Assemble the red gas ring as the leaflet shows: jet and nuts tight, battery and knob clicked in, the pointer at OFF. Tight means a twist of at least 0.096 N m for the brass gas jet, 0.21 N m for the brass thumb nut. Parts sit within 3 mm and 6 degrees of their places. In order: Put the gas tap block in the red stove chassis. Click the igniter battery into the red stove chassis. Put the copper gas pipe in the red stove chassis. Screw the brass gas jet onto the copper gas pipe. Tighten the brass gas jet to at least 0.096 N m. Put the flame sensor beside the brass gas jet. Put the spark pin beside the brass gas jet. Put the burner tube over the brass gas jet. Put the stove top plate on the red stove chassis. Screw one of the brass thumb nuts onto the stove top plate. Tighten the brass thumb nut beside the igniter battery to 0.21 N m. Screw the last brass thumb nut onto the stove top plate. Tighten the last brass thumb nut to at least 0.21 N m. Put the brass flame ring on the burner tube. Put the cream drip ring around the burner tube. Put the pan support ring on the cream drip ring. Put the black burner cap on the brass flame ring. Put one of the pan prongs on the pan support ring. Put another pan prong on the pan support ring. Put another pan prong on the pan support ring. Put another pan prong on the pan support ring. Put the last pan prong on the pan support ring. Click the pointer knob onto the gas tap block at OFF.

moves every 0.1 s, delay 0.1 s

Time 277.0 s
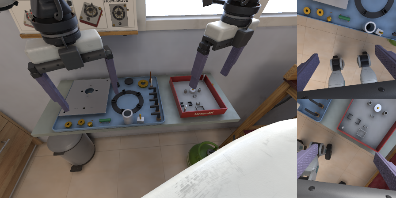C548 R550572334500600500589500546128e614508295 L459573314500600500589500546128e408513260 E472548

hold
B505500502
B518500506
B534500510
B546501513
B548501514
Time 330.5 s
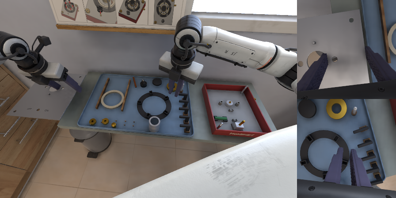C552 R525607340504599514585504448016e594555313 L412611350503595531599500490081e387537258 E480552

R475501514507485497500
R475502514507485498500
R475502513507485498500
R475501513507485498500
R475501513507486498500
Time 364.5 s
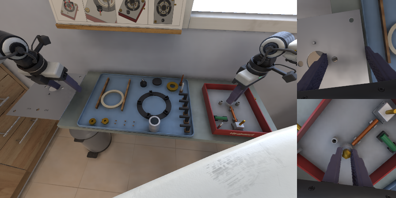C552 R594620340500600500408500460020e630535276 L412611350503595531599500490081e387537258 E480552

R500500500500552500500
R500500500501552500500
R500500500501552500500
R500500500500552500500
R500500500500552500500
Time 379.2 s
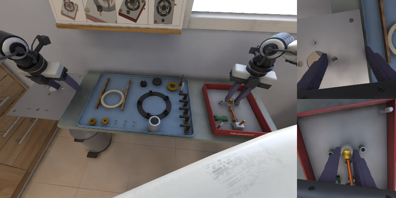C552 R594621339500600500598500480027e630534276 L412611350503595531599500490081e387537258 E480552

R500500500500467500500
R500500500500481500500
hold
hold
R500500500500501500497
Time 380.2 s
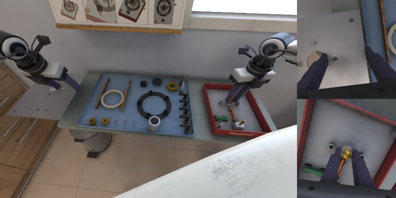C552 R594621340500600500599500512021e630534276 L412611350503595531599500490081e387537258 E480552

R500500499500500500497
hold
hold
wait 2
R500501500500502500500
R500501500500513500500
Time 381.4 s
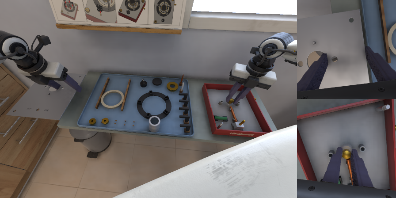C552 R594621340501600500580499440020e630535277 L412611350503595531599500490081e387537258 E480552

R499501500501552501500
R499501500500552500500
R500500500500552500500
R500500500500553501500
R499500500500553501500
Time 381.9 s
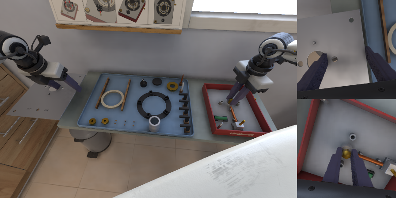C552 R594621340500600500494500400020e630534276 L412611350503595531599500490081e387537258 E480552

R499500500500552500500
R500500500500552500500
R500500500500552500500
R500500500500552500500
R500500500500552500500
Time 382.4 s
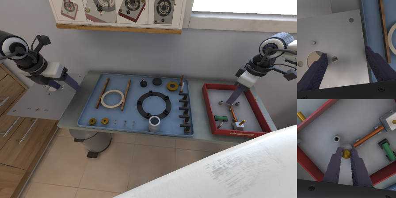C552 R594621340500600499413500450020e630535277 L412611350503595531599500490081e387537258 E480552

R500500500501553500500
R500500499500553500500
R500500499500552500500
R500500499500552500500
R500500500500552500500
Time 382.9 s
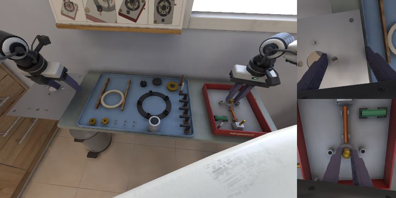C552 R594621340499600500411500545020e630534276 L412611350503595531599500490081e387537258 E480552

R500500500500553500500
R500500500500553500500
R500500500500552500500
R501500500500552500500
R500500500500551500500
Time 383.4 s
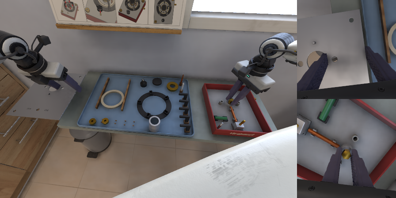C552 R594621340500600500479500598021e630534276 L412611350503595531599500490081e387537258 E480552

R500500500500544500500
R501500500500534500500
R501500499500519500500
R500500499500507500500
hold
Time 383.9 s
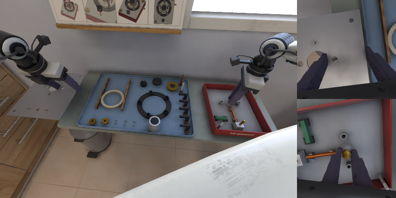C552 R594621340500600500539500592020e630534276 L412611350503595531599500490081e387537258 E480552

hold
R500500500500509500500
R500500500500519500500
R500500500500523500500
R500500499500521500500
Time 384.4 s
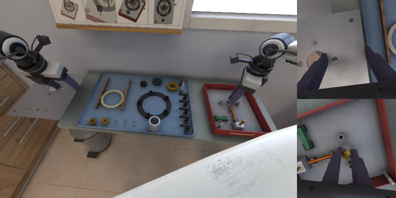C552 R594621340500600501559500580021e630534276 L412611350503595531599500490081e387537258 E480552

R500499499500513500500
hold
hold
R500500499499500500507
hold
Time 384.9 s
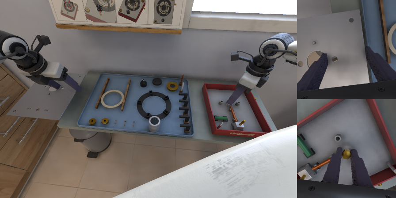C552 R594621340500600501568499573020e630534276 L412611350503595531599500490081e387536258 E480552

hold
hold
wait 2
R500499500501487500500
R500499500501473500500
R500500500500461500500
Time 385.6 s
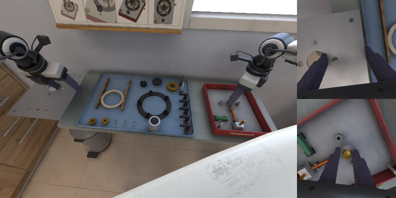C552 R594621339500600501558499582027e630534276 L412611350503595531599500490081e387537258 E480552

R500500501500452500500
R501500500500449500500
R501500500500448500500
R501500500500448500500
R500500500500448500500
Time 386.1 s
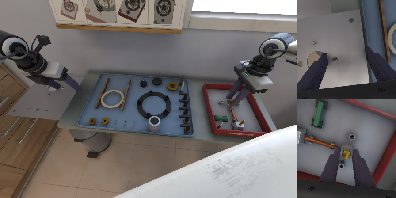C552 R594621340500600500480500598027e630534276 L412611350503595531599500490081e387537258 E480552

R500500500500448500500
R500500499500448500500
R500500499500449500500
R500500500500449500500
R500500500500448500500
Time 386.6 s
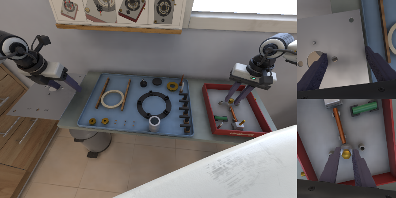C552 R594621340500600500408500538027e630534276 L412611350503595531599500490081e387537258 E480552

R501500500500448500500
R500500500500448500500
R500500500500448500500
R500500500500448500500
R500499500500449500500
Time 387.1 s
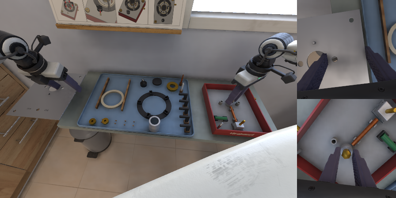C552 R594621340500600500423500436027e630534277 L412611350503595531599500490081e387537258 E480552

R500500500500449500500
R500500500500448500500
R500500500500448500500
R500500500500448500500
R500500500500448500500
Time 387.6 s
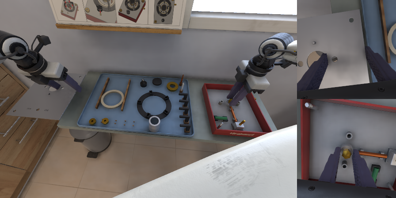C552 R594621340501600500510500401027e630534277 L412611350503595531599500490081e387537258 E480552

R500500500499449500500
R500500499499449500500
R501500499500448500500
R501500499500448500500
R500500500500450500500
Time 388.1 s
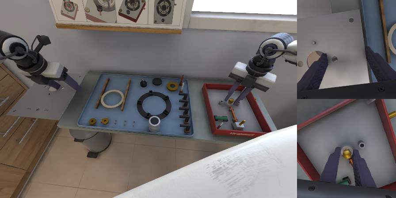C552 R594621339500600500583500445027e630534276 L412611350503595531599500490081e387537258 E480552

R500500500500457500500
R500500500500467500500
R500500500500481500500
hold
hold
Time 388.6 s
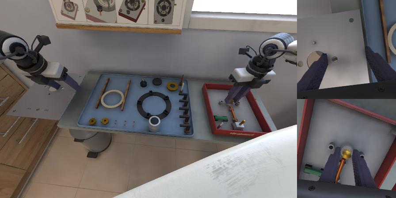C552 R594621340500600500599500512027e630534277 L412611350503595531599500490081e387537258 E480552

hold
R500500500500500500494
hold
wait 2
R500500499500500500494
hold
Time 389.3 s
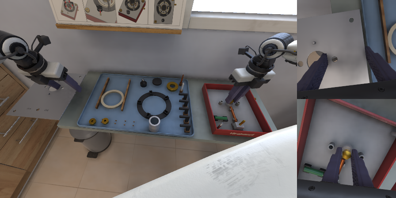C552 R594621340500600500599500512021e630534277 L412611350503595531599500490081e387537258 E480552

R500500499500500500494
hold
R500500499500500500494
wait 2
R500500499500505500500
R500500499500510500500
R500500499500512500500
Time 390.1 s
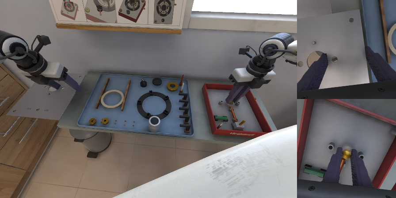C552 R594621340500600500600500507020e630534276 L412611350503595531599500490081e387537258 E480552

R500500499500512500500
R500499500500512500500
R500499500500511500500
R500499500500507500500
hold
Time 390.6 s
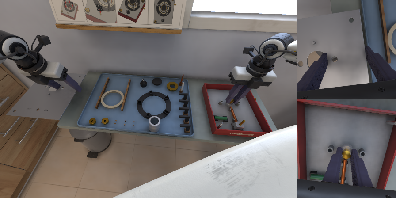C552 R594621339501600500599499487020e630534276 L412611350503595531599500490081e387537258 E480552

hold
R500499500500501501500
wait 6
R500499500500500500492
hold
hold
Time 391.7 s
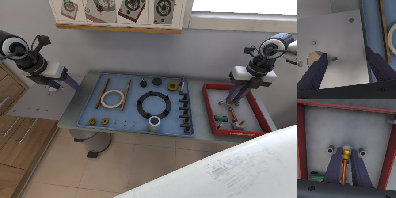C552 R594621339500600500599500486019e630534276 L412611350503595531599500490081e387537258 E480552

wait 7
R500498501
hold
hold
R500498501500505500500
R500498501500510500500
R500498500501512500500
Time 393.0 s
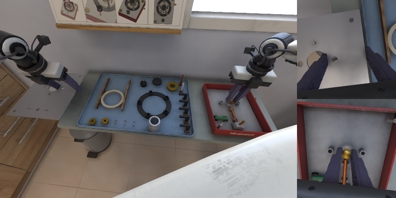C552 R594621339500600499598500479020e630534277 L412611350503595531599500490081e387536258 E480552

R499498500501511500500
R499498500500507500500
hold
R499499500500501500500
hold
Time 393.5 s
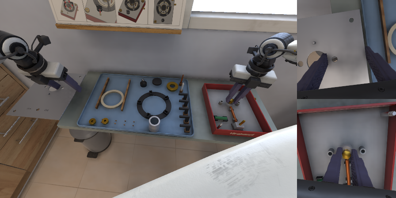C552 R594621340500600500595500469020e630534277 L412611350503595531599500490081e387537258 E480552

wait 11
R499499500500500500514
R499499500500500500506
hold
hold
hold
hold
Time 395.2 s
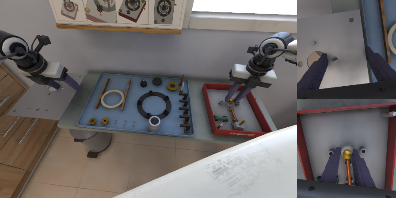C552 R594620340500600500595500469025e630534277 L412611350503595531599500490081e387537258 E480552

hold
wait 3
R501501499
hold
hold
R500495499
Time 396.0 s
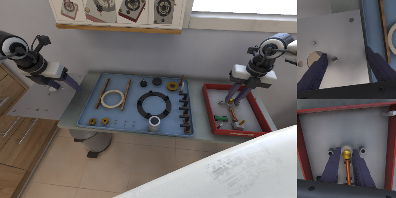C552 R594621340500600500595500469025e630534277 L412611350503595531599500490081e387537258 E480552

R500490499
R500488500
R500488501
R496486504502498500500
R492483506504496499500
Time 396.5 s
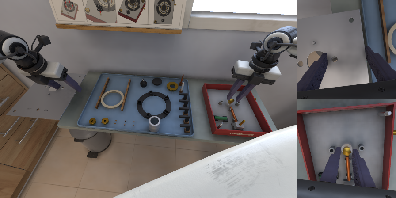C552 R593615340500600501595500470025e630532276 L412611350503595531599500490081e387537258 E480552

R490482507504494499500
R487484509504494499500
R479490513505495499500
R469496516506496499500e491536518
R465498518506497499500
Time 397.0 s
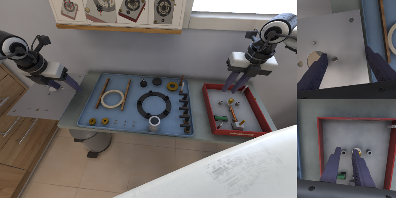C552 R583608346502599510598500479025e628541280 L412611350503595531599500490081e387536258 E480552

R464498519505497499500
R465499518505496499500
R466499518506496499500
R466498517506496499500
R466498518506496500500
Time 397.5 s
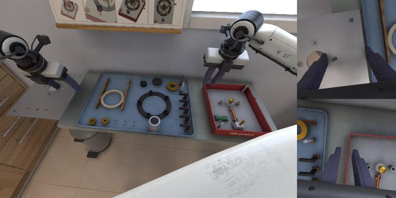C552 R564607356503598521599500486025e616558294 L412611350503595531599500490081e387536258 E480552

R465498518506497500500
R466499518505497499500
R472503516504498499500
R479508514503499500500
R482510513503499501500
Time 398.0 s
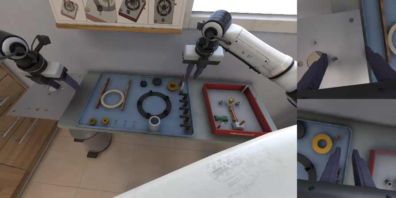C552 R547608366503596528600499490025e603565303 L412611350503595531599500490081e387536258 E480552

R484510512503500500500
R490506507502500500500
hold
hold
hold
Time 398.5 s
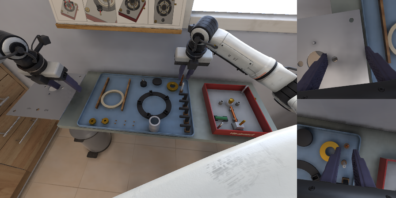C552 R543611369503595531600500491025e599567305 L412611350503595531599500490081e387536258 E480552

hold
R500506502500500500492
R501511504
R501513504
R501512503
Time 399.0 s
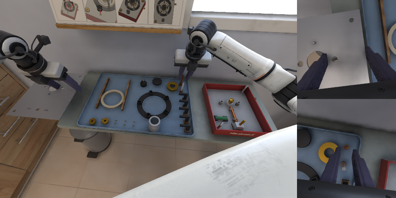C552 R543614370503595531600500491025e599567305 L412611350503595531599500490081e387536258 E480552

R500512503
R500511503
R500509503
R501507502
R501505502
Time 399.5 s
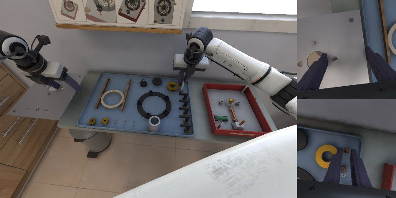C552 R543620372503595531600500491017e598569304 L412611350503595531599500490081e387536258 E480552

R500504502501500500503
hold
R500501500
R500500500500500500496
hold
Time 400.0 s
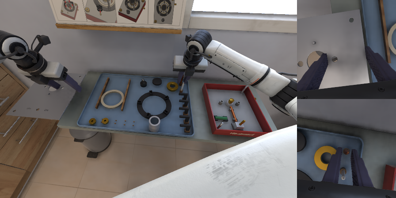C552 R543621372503595531600500491020e598570304 L412611350503595531599500490081e387536258 E480552

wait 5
R500499500
hold
hold
hold
R500500500500500500495
hold
hold
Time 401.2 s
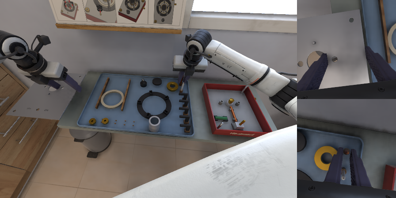C552 R543621372503595531600500491016e598570304 L412611350503595531599500490081e387536258 E480552

R501500500500500500496
hold
R500500500500500500497
hold
hold
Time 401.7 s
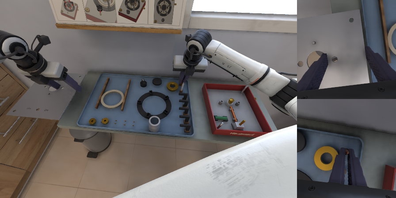C552 R543621373503595531600500491007e598570304 L412611350503595531599500490081e387536258 E480552

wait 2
R500496500
R500492500
R501490500
R501490500
R500490500e498500501
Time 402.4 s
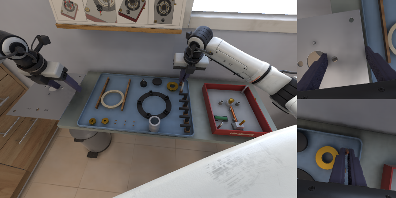C552 R543618373503595531600500491006e598569305 L412611350503595531599500490081e387536258 E480552

R500490499
R503487498
R508482498
R509480497
R511481495
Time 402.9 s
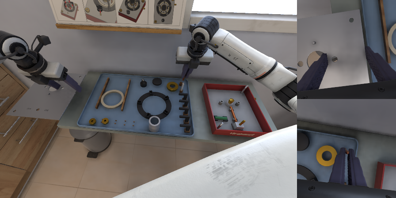C552 R546609372503595531600500491006e600566305 L412611350503595531599500490081e387537258 E480552

R521488489
R532495483
R537499479
R538499478
R538500479
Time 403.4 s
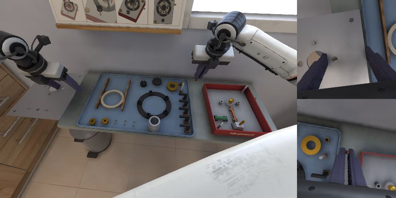C552 R560606364503595532600500491006e612561297 L412611350503595531599500490081e387537258 E480552

R538500479
R538499479
R538498479
R538499479
R538499479
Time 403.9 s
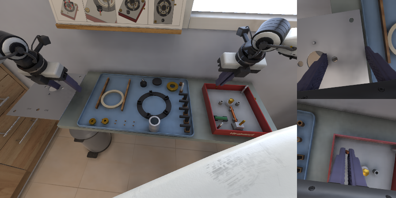C552 R583606351503595532600500491006e630530275 L412611350503595531599500490081e387537258 E480552

R539499479
R537500480
R529503483
R520506486
R515508488
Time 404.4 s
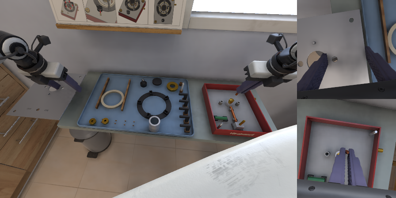C552 R599607342503595532600500491006e630510263 L412611350503595531599500490081e387537258 E480552

R514508489
R509508493
R503508498
R500509500
R500508499
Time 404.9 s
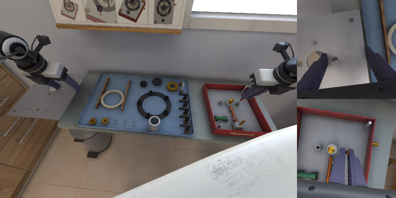C552 R603611338503595531600500491006e629507260 L412611350503595531599500490081e387537258 E480552

R500504499
hold
R500500500
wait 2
R500501500
R500502500
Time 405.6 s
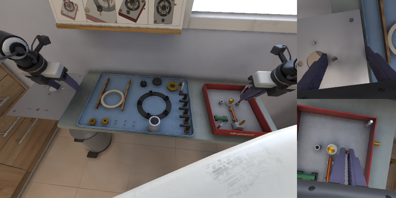C552 R603613338503595531600500491006e629508261 L412611350503595531599500490081e387536258 E480552

R500503500
R500503500
R500503500
R500503500
R500504500
